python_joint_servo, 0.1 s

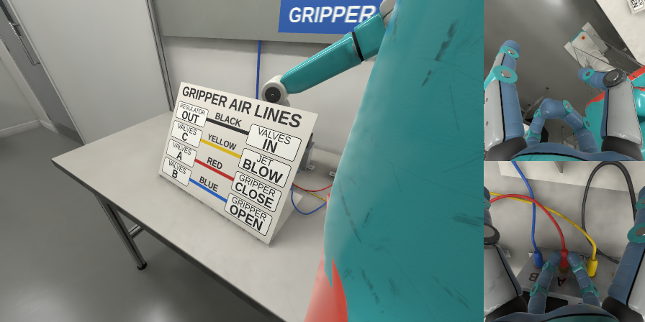R joints 16 74 -48 80 77 -68 51, 293 -586 54, -20 -6 -98, 71 -69 -10, 95, tips 0 -95 109, 95 0 109, 0 14 125, -14 0 124. L joints 112 32 -58 74 -69 114 -16, 416 47 599, 0 0 -100, 0 -100 0, 50, tips 0 32 123, 73 0 123, 0 -32 123, 17 0 79. Torso joints 663. Base. Head -57 35. Camera 123 -73 414, 44 -69 -58, -84 -54 0
right.servo_j([0.281, 1.296, -0.846, 1.397, 1.341, -1.184, 0.896])
right.gripper.move(0.095)
right.move_thumb(0.000, -0.095, 0.109)
right.move_index(0.095, 0.000, 0.109)
right.move_middle(0.000, 0.014, 0.125)
right.move_ring(-0.014, 0.000, 0.124)
left.servo_j([1.953, 0.555, -1.016, 1.295, -1.211, 1.986, -0.275])
left.gripper.move(0.050)
left.move_thumb(0.000, 0.032, 0.123)
left.move_index(0.073, 0.000, 0.123)
left.move_middle(0.000, -0.032, 0.123)
left.move_ring(0.017, 0.000, 0.079)
torso.move(0.663)
base.move(0.000, 0.000, 0.000)
head.move(-0.999, 0.618)

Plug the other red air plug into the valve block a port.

right.servo_j([0.280, 1.296, -0.845, 1.383, 1.343, -1.181, 0.883])
right.gripper.move(0.080)
right.move_thumb(0.000, -0.095, 0.108)
right.move_index(0.095, 0.000, 0.110)
right.move_middle(0.000, 0.002, 0.119)
right.move_ring(-0.002, 0.000, 0.119)
left.servo_j([1.954, 0.552, -1.016, 1.292, -1.211, 1.986, -0.275])
left.gripper.move(0.049)
left.move_middle(0.000, -0.031, 0.123)
